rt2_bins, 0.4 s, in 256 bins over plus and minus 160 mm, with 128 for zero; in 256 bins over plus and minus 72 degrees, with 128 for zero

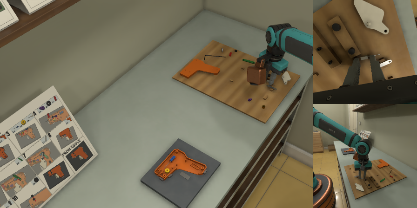R 647 -230 26, 0 0 -100, -99 -10 0, 23. Camera -65 717 1060, 60 -34 -73, -53 -85 -4

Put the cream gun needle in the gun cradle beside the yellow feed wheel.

0 127 128 128 128 128 127 230
